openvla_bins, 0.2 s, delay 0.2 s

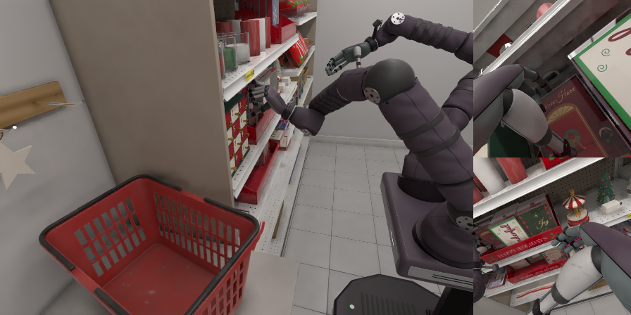R 446 -371 1114, -49 84 -24, -70 -21 68, 114, tips 15 -24 137, 21 109 141, 4 109 141, -13 110 136, -28 111 118. L 33 -210 982, -92 6 40, 24 87 42, 70, tips 15 17 140, 15 -100 141, 7 -35 80, -8 -32 70, -22 -32 63. Camera 694, -8 -87 -49

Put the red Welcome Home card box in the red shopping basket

128 128 128 128 128 128 255 128 128 128 128 128 128 128 128 128 128 128 128 128 128 128 131 128 127 128 128 128 87 128 132 125 128 122 128 128 128 132 128 128 131 128 128 130
